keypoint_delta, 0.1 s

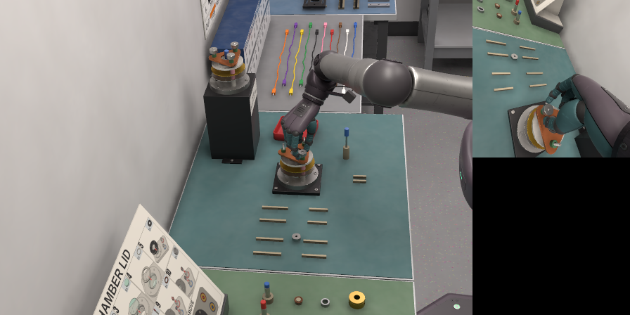R 87 1055 1420, 0 100 0, -78 0 -62, 13, tips 10 27 125, 20 66 126, 6 44 70, -10 40 63, -21 40 56. Base. Camera 1180, -5 60 80, 100 8 0

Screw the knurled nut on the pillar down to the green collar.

R500500500492500494508500507t490508500i509493500m500500500r500500500l500500500 B500500500
